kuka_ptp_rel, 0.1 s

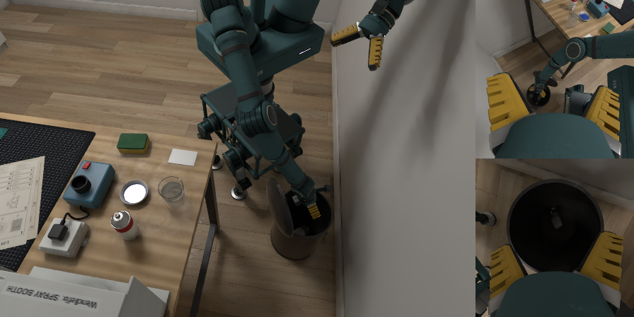R joints 28 114 20 49 124 -18 -56, 525 -80 444, 11 33 -94, 95 -31 0, 87. L joints -22 21 -9 125 53 39 62, 438 -32 1097, 3 -75 -67, -100 -3 0, 87. Torso joints 131. Camera 805 -652 1585, -46 33 -82, 58 81 0

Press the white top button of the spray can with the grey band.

R: PTP_REL {A1 -1.51, A2 -3.42, A3 -2.86, A4 5.19, A5 -0.44, A6 2.49, A7 4.39}
R: GRIP(87.2)
L: GRIP(87.2)
